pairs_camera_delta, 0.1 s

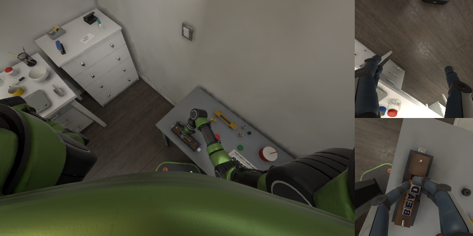R 37 96 979, -24 22 94, 39 -87 30, 8, tips 0 -15 146, 12 5 145, -12 16 147. L -721 99 789, 0 39 92, -8 92 -39, 126, tips 0 75 145, 12 -74 147, -12 -74 147. Base. Camera 1029, 0 -39 -92

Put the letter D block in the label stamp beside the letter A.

R: position x=+2 y=+7 z=+11 rotation rx=+0.3 ry=-0.1 rz=+0.0 grip=-8 thumb thumb_x=+0 thumb_y=+5 thumb_z=-2 index index_x=+0 index_y=+0 index_z=+0 middle middle_x=+0 middle_y=-8 middle_z=-3 | L: position x=+0 y=+0 z=+0 rotation rx=+0.1 ry=+0.0 rz=+0.0 | base forward=+0 left=+0 turn_left=+0.0
